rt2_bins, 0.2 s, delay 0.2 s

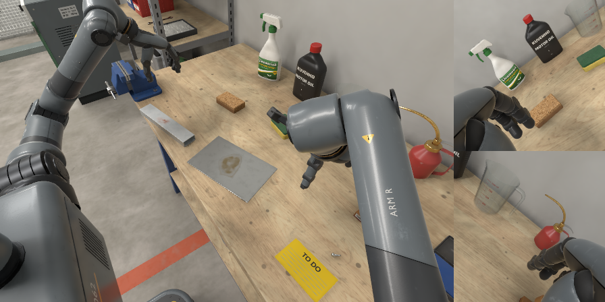R 600 -76 1100, 0 0 -100, 100 0 0, 96, tips 17 -13 122, 29 106 124, 6 107 125, -18 107 121. L 447 442 1148, 1 0 -100, -100 -10 -1, 71, tips 17 -3 124, 28 -91 125, 6 -90 125, -17 -91 121. Camera 254 -263 1535, 34 60 -73, 85 -53 -4

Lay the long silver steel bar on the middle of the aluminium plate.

0 128 128 128 128 128 128 0 128 128 128 128 128 128 128 128 128 128 128 128 125 141 94 129 129 134 74 128 129 128 128 125 128 128 128 128 128 128 128
